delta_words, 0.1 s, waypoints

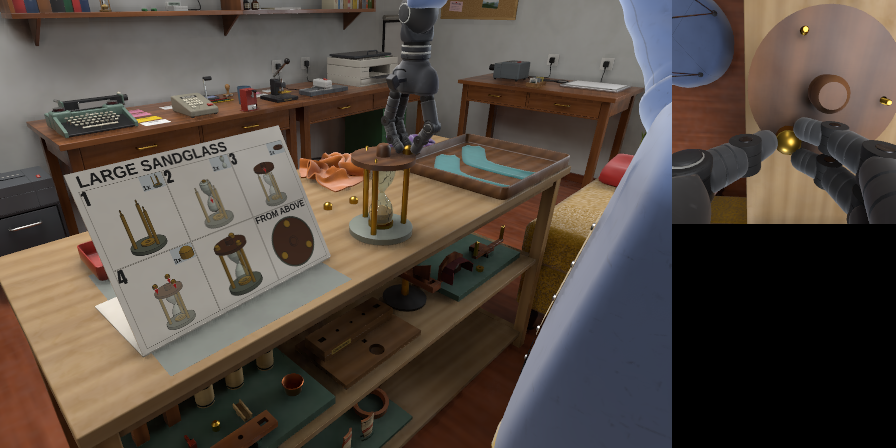R 163 277 973, 0 100 0, -67 0 74, 13, tips 0 -17 176, 15 18 177, -15 18 177. Base. Camera 493, 0 44 90, 100 1 0

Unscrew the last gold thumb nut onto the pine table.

R away 2 ccw 16 close 13t500513495i500489496m500490497 B500500500
